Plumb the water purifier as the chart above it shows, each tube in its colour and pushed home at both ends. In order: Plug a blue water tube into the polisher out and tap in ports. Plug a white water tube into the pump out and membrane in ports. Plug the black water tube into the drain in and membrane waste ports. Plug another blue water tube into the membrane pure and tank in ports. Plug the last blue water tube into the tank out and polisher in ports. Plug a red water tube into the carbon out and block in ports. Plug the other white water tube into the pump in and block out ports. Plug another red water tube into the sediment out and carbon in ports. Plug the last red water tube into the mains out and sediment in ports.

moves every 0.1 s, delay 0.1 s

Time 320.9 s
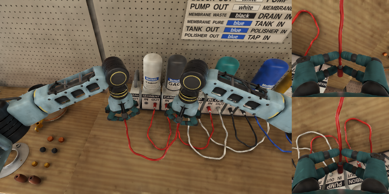C545 R535607327502600500409502541002t519491609i519510609m481513609r481487609e599565290 L478608334499600500404499473001t519508609i519490609m481487608r481513608e413566294 E500545

R500506515500489500500 L510508521501516500500
R499507515501490500500 L507512521501516500500
R498507516501490500500 L506515521501517500500
R497509516501491500500 L505518522501517500500
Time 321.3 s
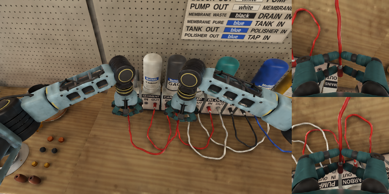C545 R535609332502600500405502530002t519491609i519510609m481513609r481487609e597565291 L481612341499600501400499490001t519508609i519490609m481487608r481513608e418566297 E500545

R497509516500492500500 L504520522501516500500
R497510514500493500500 L505522520501512500500
R497510512501493500500 L504524518501509500500
R497510510501494500500 L505524516
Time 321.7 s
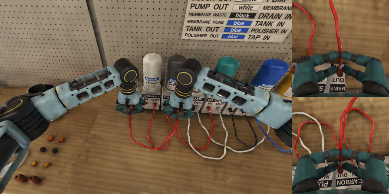C545 R534612338502600500402502521002t519491609i519510609m481513609r481487609e594566293 L483618348499600501400499507001t519508609i519490609m481487608r481513608e423567298 E500545

R497509508501495500500 L505523514
R498507507501496500500 L503520511
R498505505 L502516508
L501510504
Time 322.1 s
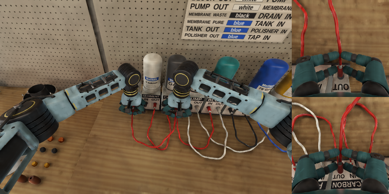C545 R533615341502600501401502516002t519491609i519510609m481513609r481487609e592567294 L485626353499600501401499510001t519508609i519490609m481487608r481513608e428570299 E500545

R499500500500499500500
hold
hold
hold
R500500499
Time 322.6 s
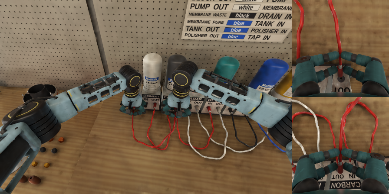C545 R533616341502600501401502515002t519491609i519510609m481513609r481487609e592567294 L485628354499600502401499510001t519508609i519490609m481487608r481513608e430570299 E500545

hold
L499499499
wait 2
L498500500
L497501502
L498501503
L499501504
